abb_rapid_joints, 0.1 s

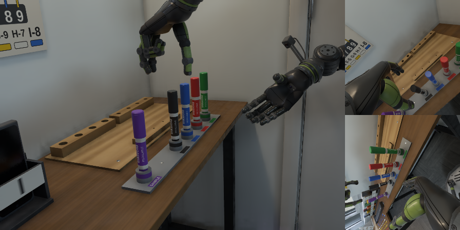R joints -22 11 -36 111 49 -38 77, 233 114 843, -6 100 8, 61 10 -79, 96, tips 15 -12 123, 21 106 124, 4 106 125, -13 107 122, -28 104 102. L joints -16 75 -6 142 29 -72 69, 337 314 933, 0 0 -100, -98 -19 0, 80, tips 15 1 124, 24 -94 125, 7 -94 125, -10 -40 66, -22 -39 60. Torso joints 477. Camera -160 775 1045, 70 -65 -30, -70 -71 -6
T_ROB_R: MoveAbsJ [-22.1,11.0,-35.6,111.0,48.8,-37.7,76.7], vmax, fine, tool0;
T_ROB_R: g_MoveTo 96.0;
T_ROB_R: Set_thumb [15.0,-12.0,123.1];
T_ROB_R: Set_index [21.1,105.7,124.2];
T_ROB_R: Set_middle [4.0,106.2,125.3];
T_ROB_R: Set_ring [-12.5,106.7,121.6];
T_ROB_R: Set_little [-28.1,104.4,102.2];
T_ROB_L: MoveAbsJ [-15.8,74.9,-6.5,142.4,29.4,-72.5,68.5], vmax, fine, tool0;
T_ROB_L: g_MoveTo 80.5;
T_ROB_L: Set_thumb [14.8,1.1,124.5];
T_ROB_L: Set_index [23.9,-94.2,125.4];
T_ROB_L: Set_middle [6.6,-94.5,124.9];
T_ROB_L: Set_ring [-10.0,-40.5,66.0];
T_ROB_L: Set_little [-21.5,-38.6,59.7];
Set_torso [476.6];

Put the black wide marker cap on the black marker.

T_ROB_R: MoveAbsJ [-22.2,10.9,-35.5,111.2,48.6,-37.9,76.8], vmax, fine, tool0;
T_ROB_R: Set_thumb [14.9,-11.9,123.1];
T_ROB_L: MoveAbsJ [-30.6,77.7,12.4,142.8,35.9,-69.1,64.7], vmax, fine, tool0;
T_ROB_L: g_MoveTo 80.3;
T_ROB_L: Set_thumb [14.9,1.0,124.5];
T_ROB_L: Set_index [23.9,-94.4,125.4];
T_ROB_L: Set_middle [6.5,-94.7,124.9];
T_ROB_L: Set_ring [-10.0,-40.5,66.2];
T_ROB_L: Set_little [-21.4,-38.6,59.6];
Set_torso [475.7];
